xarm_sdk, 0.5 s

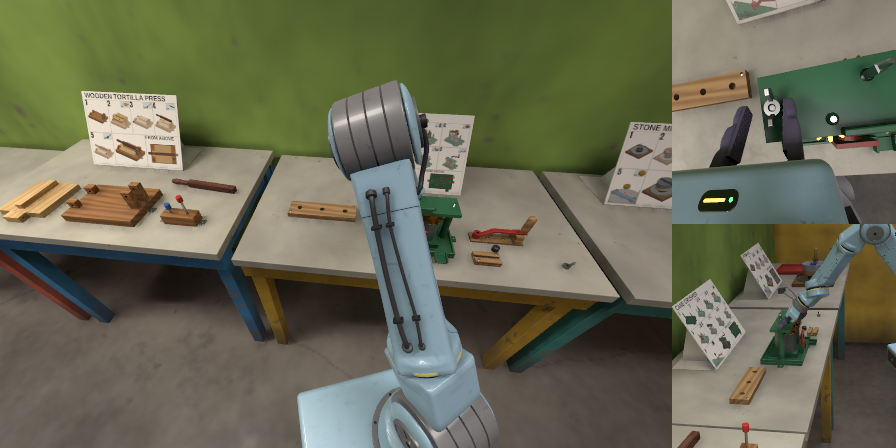R 601 -140 168, 68 -23 -69, -33 -94 0, 38. Base. Camera 20 166 695, 69 -16 -71, -22 -97 0
arm.set_servo_cartesian([600.8, -140.1, 168.5, -179.7, -46.0, -19.3])
arm.set_gripper_position(447)
base.move(0.0, 0.0, 0.0)

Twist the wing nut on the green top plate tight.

arm.set_servo_cartesian([588.1, -122.6, 173.6, -179.5, -36.8, -19.4])
arm.set_gripper_position(503)
base.move(-0.1, 0.0, 0.0)
